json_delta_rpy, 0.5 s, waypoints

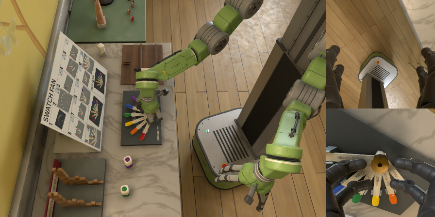R 551 -42 835, 0 -1 -100, -21 98 0, 39, tips 18 -27 132, 18 27 131, -18 22 130, -18 -22 130. L 386 397 1014, 16 -2 -99, 61 -79 12, 126, tips 18 74 147, 18 -74 147, -18 -74 147, -18 74 147. Base. Camera 704 535 1898, -18 -48 -86, -95 32 2

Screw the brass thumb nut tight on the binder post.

{"right": {"position": {"x": -13.8, "y": 13.8, "z": 0.4}, "rotation": {"roll": 0.4, "pitch": -0.1, "yaw": 63.9}, "grip": 0.26, "thumb": {"thumb_x": 0.0, "thumb_y": 2.9, "thumb_z": -0.8}, "index": {"index_x": 0.0, "index_y": -2.3, "index_z": 0.2}, "middle": {"middle_x": 0.0, "middle_y": 1.4, "middle_z": 0.0}, "ring": {"ring_x": 0.0, "ring_y": -1.6, "ring_z": 0.0}}}
